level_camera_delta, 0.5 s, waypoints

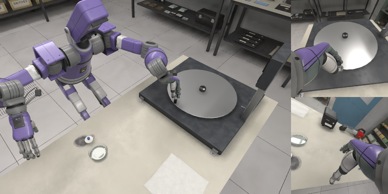R -421 679 395, 0 100 0, 36 0 -93, 96, tips 15 -12 123, 21 106 124, 4 106 125, -13 107 122. L 179 722 697, 26 87 -43, -51 -26 -82, 9, tips 14 -35 123, 21 -56 125, 4 -64 126, -12 -53 122. Camera 830, 1 72 69, 100 -2 0

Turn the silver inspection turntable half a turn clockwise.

R499500501500500500500 L474498574519539507491t502491497i500505498m501507497r500500500
